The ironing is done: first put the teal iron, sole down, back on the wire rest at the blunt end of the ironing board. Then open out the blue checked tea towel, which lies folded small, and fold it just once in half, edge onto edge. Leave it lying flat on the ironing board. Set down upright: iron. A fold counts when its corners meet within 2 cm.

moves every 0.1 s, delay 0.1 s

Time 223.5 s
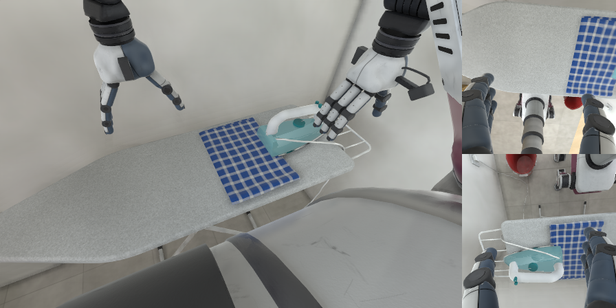C547 R570568345500600500408500461127t500425645i523574647m500574647r477574647e520468300 L457563345500600500592500539126t500576645i523426647m500426647r477426647e412493280

hold
R500500501
R499502507502500500500
R497504517506501500500e505498502
R494505528510502500500e509496502
R491505538513503500500e511496503
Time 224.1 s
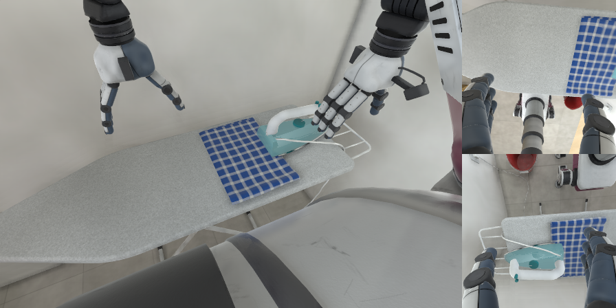C547 R569569348500600503408501462127t500425645i523574647m500574647r477574647e521467300 L457563345500600500592500539126t500576645i523426647m500426647r477426647e412493280

R487504547517504501500e514495504
R483502556521506502500e518494504
R479497562523509503500e521493504
R475491565525513505500e524493504
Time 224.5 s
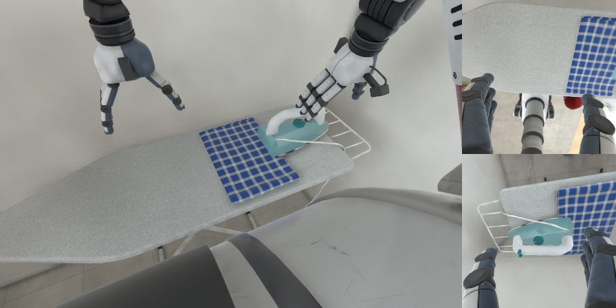C547 R564571368500597526405508469127t500425645i523574647m500574647r477574647e526466302 L457563345500600500592500539126t500576645i523426647m500426647r477426647e412493280

R473484564526517507500e527492504
R472477560526521509500e530491503
R474470553524525511500e534491503
R476465543521529514500e537492503
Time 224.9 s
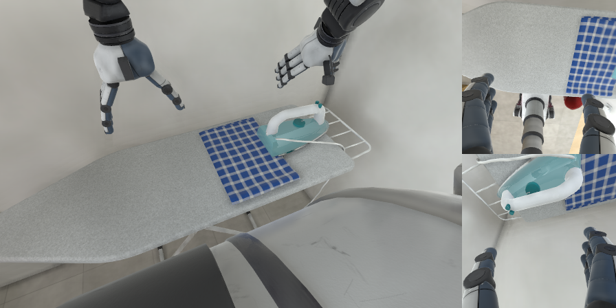C547 R553565395502582557400506495127t500425645i523574647m500574647r477574647e534464304 L457563345500600500592500539126t500576645i523426647m500426647r477426647e412493280

R479462533517531516500e540492502
R484464521511533518500e540495503
R499476510504535518500e535501508
R521501500493534515500
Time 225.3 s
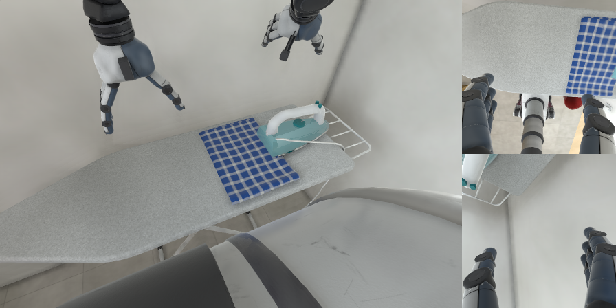C547 R545550409515569571409481538127t500425645i523574647m500574647r477574647e550461306 L457563345500600500592500539126t500576645i523426647m500426647r477426647e412493280

R535523493483530513500
R536535485478525514500e537521524
R527534480476521515500e534522520
R517530476476516516500e531521517
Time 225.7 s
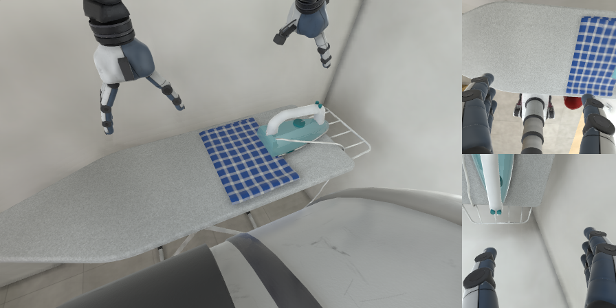C547 R557557406527585546440477577127t500425645i523574647m500574647r477574647e565468314 L457564345500600500592500539126t500576645i523426647m500426647r477426647e412493280

R508524477478512516500e528520514
R504518480481509515500e524518510
R501514484485507514500e519516508
R499508488489504511500e515512506
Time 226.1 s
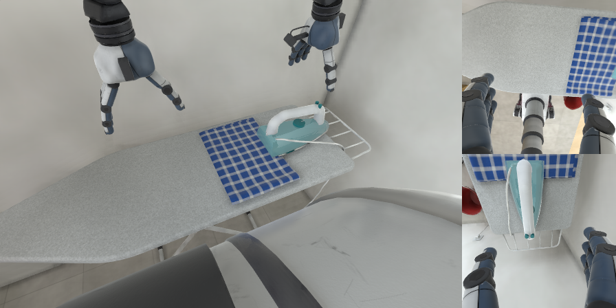C547 R561568396512599512460493591127t500425645i523574647m500574647r477574647e577476320 L457563345500600500592500539126t500576645i523426647m500426647r477426647e412493280

R498504492492503508500e510508504
R499502495
R500501499
hold
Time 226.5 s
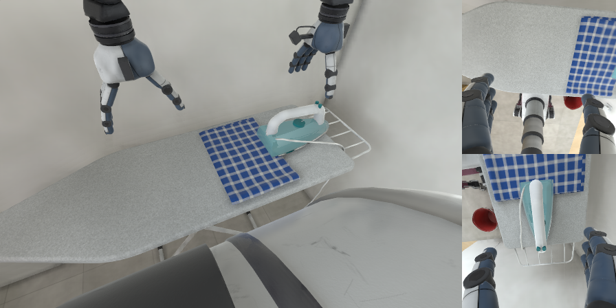C547 R560570392500600500465500594127t500425645i523574647m500574647r477574647e581479322 L457563345500600500592500539126t500576645i523426647m500426647r477426647e412493280

hold
hold
R500511500500499500500t500507500i500493500m500493500r500493500
R500522501t500512500i500488500m500488500r500488500
R501529501t500511500i500489500m500489500r500489500
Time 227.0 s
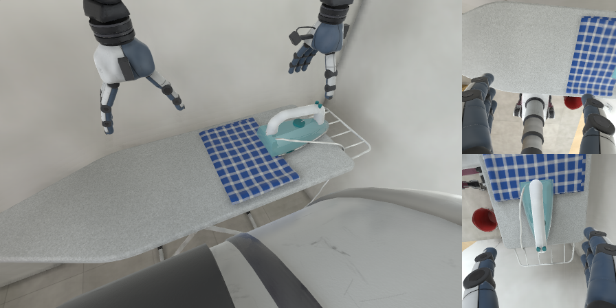C547 R560572392500600500464500593127t500426645i523572647m500572647r477572647e581480322 L457563345500600500592500539126t500576645i523426647m500426647r477426647e412493280

R501530501500499500500t500509499i500490499m500490499r500490499
R501530501t500507500i500489500m500489500r500489500
R500528501t500506500i500489500m500489500r500489500
R500525500t500506500i500488500m500488500r500488500
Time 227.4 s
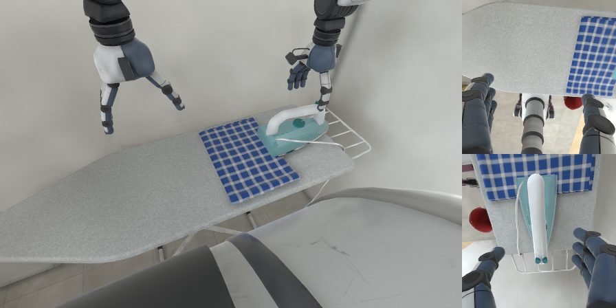C547 R561584392500600500463500593101t500438645i523557647m500557647r477557647e580485327 L457563345500600500592500539126t500576645i523426647m500426647r477426647e412493280

R500522500t500507500i500489500m500489500r500489500
R500519500t500508499i500489500m500488500r500488500
R500518500t500509499i500488500m500488500r500488500
R500518500t500510500i500489500m500489500r500489500
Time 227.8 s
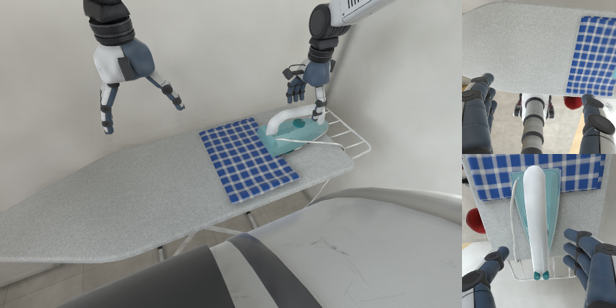C547 R561594392500600500463500593081t500445646i523544647m500544647r477544647e579489330 L457563345500600500592500539126t500576645i523426647m500426647r477426647e412493280

R500516500t500510500i500495500m500495500r500495500
R500510500t500510500i500496500m500496500r500496500
Rt500510500
R500500500500499500500t500502500
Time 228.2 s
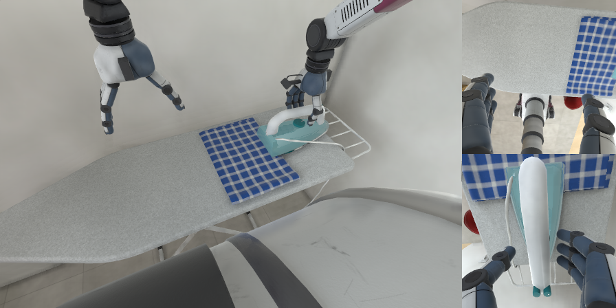C547 R561600392500600500463500593061t500456645i523535647m500534647r477534647e578493332 L457563345500600500592500539126t500576645i523426647m500426647r477426647e412493280

Rt500513498i500492499m500492499r500492499
Rt500505500i500499500m500500499r500500499
Rt500505500i500495500m500495500r500495500
Rt500504500i500495500m500496500r500496500
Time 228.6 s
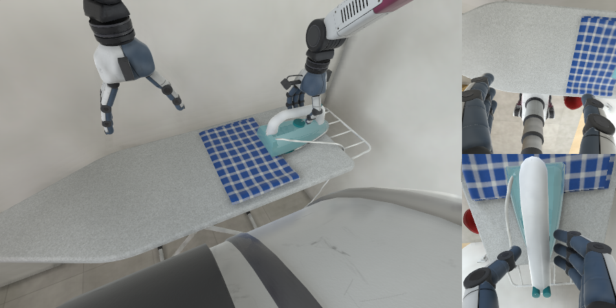C547 R561600392500600500462500593047t500465645i523530646m500529646r477529646e578493332 L457563345500600500592500539126t500576645i523426647m500426647r477426647e412493280

Rt500505500i500495500
Rt500505500i500495500m500495500r500495500
Rt500505500i500495500m500496500r500496500
Rt500505500i500495500m500496500r500496500
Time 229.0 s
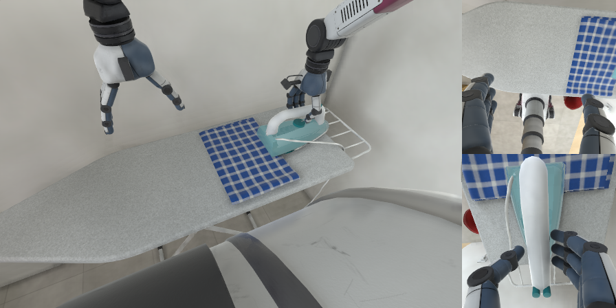C547 R561600392500600500462500593039t500469645i523525647m500526646r477526646e578493332 L457563345500600500592500539126t500576645i523426647m500426647r477426647e412493280

Rt500505500i500495500m500496500r500496500
Rt500505500i500495500m500496500r500496500
Rt500505500i500495500m500496500r500496500
Rt500505500i500495500m500496500r500496500
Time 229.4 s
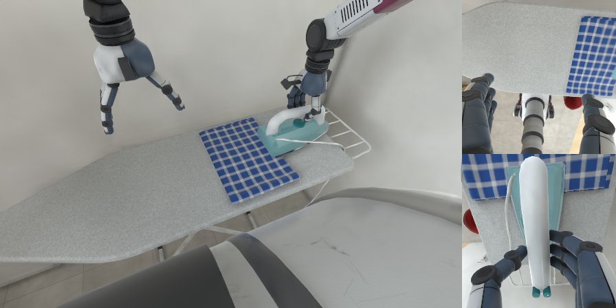C547 R561600392500600500462500593029t500474645i523519647m500521646r477521646e578493332 L457563345500600500592500539126t500576645i523426647m500426647r477426647e412493280

Rt500505500i500495500m500496500r500496500
Rt500505500i500499500m500496500r500496500
Rt500499500m500495500r500501500
Rt500508497i500494498m500496499r500496499
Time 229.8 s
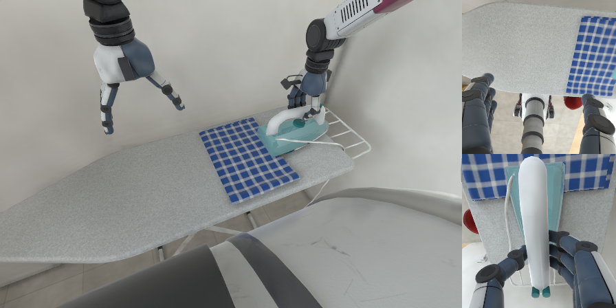C547 R561600392500600500462500593021t500479645i523516647m500516647r477518647e578493332 L457563345500600500592500539126t500576645i523426647m500426647r477426647e412493280

Rt500521491i500487495m500490496r500489496
Rt500532483i500481492m500484493r500482493
Ri500482492m500484493
Rt500528484i500482492m500483492r500481492
Rt500522488i500484493m500484493r500482492
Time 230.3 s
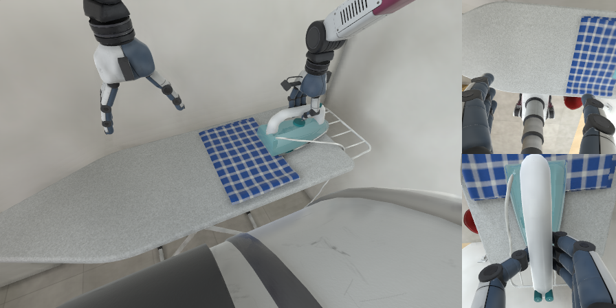C547 R561601392500600499462501593006t500489641i523510645m500512645r477514646e578493332 L457563345500600500592500539126t500576645i523426647m500426647r477426647e412493280

Rt500517492i500488496m500487495r500485494
Rt500515492m500489496
Rt500516492i500489496m500489496
R500494499t500518490i500488495m500488495r500487495
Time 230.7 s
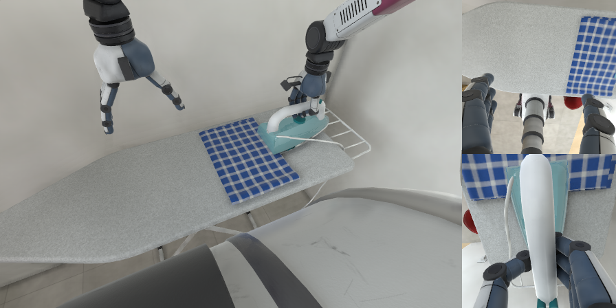C547 R561601392500600499462501593000t500495640i523504643m500507644r477507643e578493332 L457563345500600500592500539126t500576645i523426647m500426647r477426647e412493280

R500486499i500488495
R500477500m500488495
R502471501501497500500i500488495m500487495r500486494
R506466502501494500500e512489490
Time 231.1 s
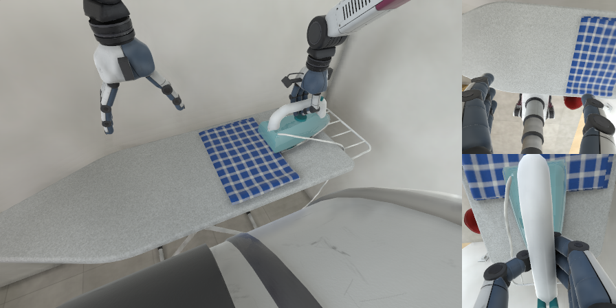C547 R561597392500600499462501593000t500494640i523503644m500507644r477507644e579491331 L457563345500600500592500539126t500576645i523426647m500426647r477426647e412493280

R511473503500489500500e516497494
R516482505500484500500t500520489i500488495m500487494e516502496
R518492506500482500500
R519495507500481500500
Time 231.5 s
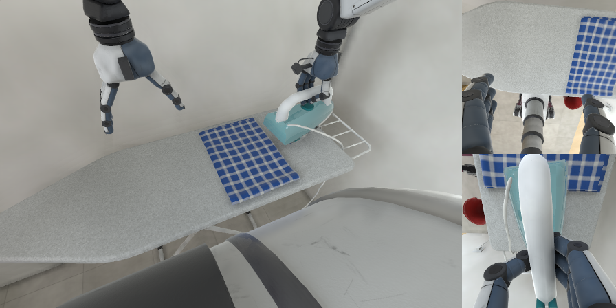C547 R565588394500600500449500586000t500494641i523503644m500506645r477505644e584489328 L457563345500600500592500539126t500576645i523426647m500426647r477426647e412493280

R518496507500481500500i500488494r500486493
R519496507501481500500
R518496507501482500500
R519497507500482500500
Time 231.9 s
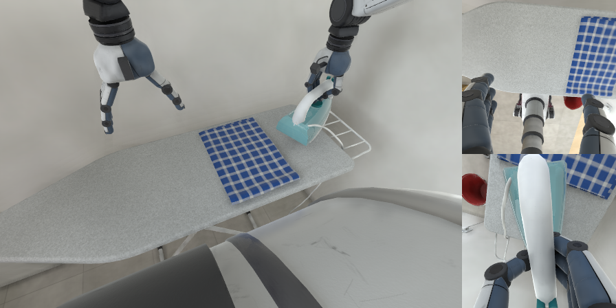C547 R573588397499600500427500568000t500494641i523503644m500507645r477505644e590494328 L457563345500600500592500539126t500576645i523426647m500426647r477426647e412493280

R518497507500481500500
R518496507501481500500
R518496507501481500500
R518496507501481500500
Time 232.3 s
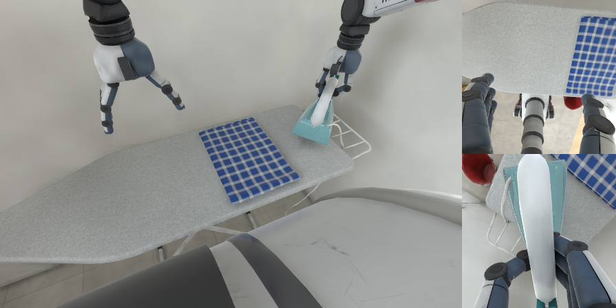C547 R581588400499600499411500546000t500494641i523502644m500507645r477505644e594498328 L457563345500600500592500539126t500576645i523426647m500426647r477426647e412493279

R519496507501481499500
R519496507501481499500
R519496507501482500500
R518496507500482500500
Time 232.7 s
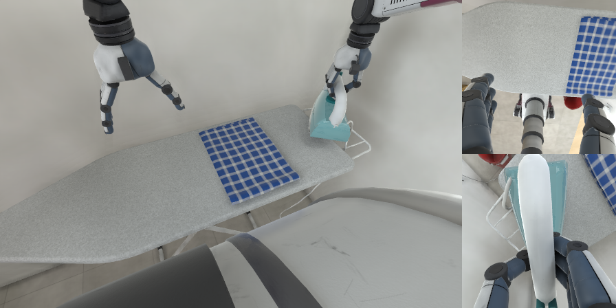C547 R589589403500600500402500520000t500494641i523502644m500507645r477505644e597503329 L457563345500600500592500539126t500576645i523426647m500426647r477426647e412493280

R518496507500481500500
R518496507501481500500
R518496507501481500500
R518496507501481500500
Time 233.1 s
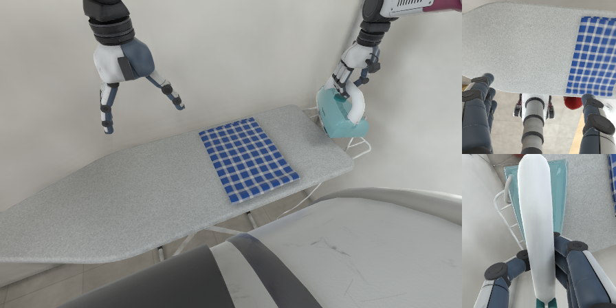C547 R597589407500600499400500493000t500494641i523502644m500507645r477505644e598508330 L457563345500600500592500539126t500576645i523426647m500426647r477426647e412493279

R518499506501482500500
R517502506501483500500i500488495m500486494r500485493
R513507505500486500500
R509512504500490499500
